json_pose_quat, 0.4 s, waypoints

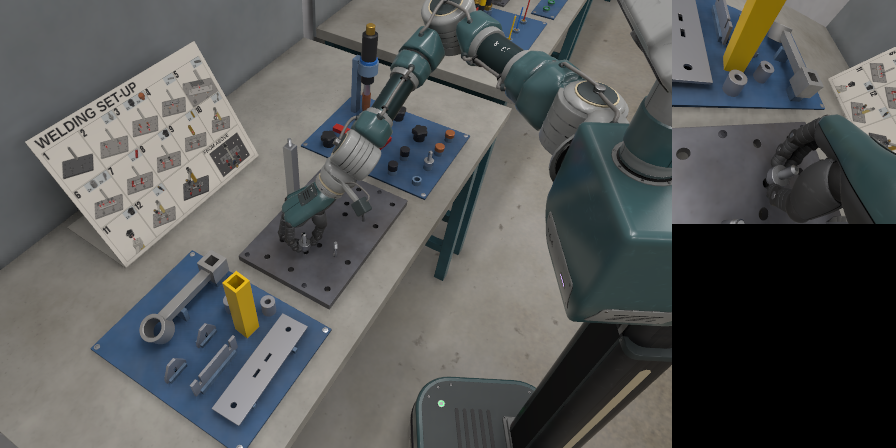R 493 -181 46, 0 0 -100, 95 33 0, 16, tips 16 31 124, 24 62 125, 6 62 125, -10 43 56, -22 41 51. Base. Camera 399 471 860, 3 -65 -76, -100 -6 1
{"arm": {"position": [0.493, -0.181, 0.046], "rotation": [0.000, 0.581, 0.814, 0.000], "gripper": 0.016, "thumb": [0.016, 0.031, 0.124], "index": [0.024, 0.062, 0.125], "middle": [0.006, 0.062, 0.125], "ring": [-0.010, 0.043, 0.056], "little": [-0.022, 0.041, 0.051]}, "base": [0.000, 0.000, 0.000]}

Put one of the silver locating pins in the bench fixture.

{"arm": {"position": [0.493, -0.181, 0.043], "rotation": [0.003, 0.583, 0.813, 0.000], "gripper": 0.001, "thumb": [0.017, 0.051, 0.118], "index": [0.022, 0.052, 0.122], "middle": [0.006, 0.053, 0.121], "ring": [-0.010, 0.043, 0.055], "little": [-0.021, 0.041, 0.052]}}
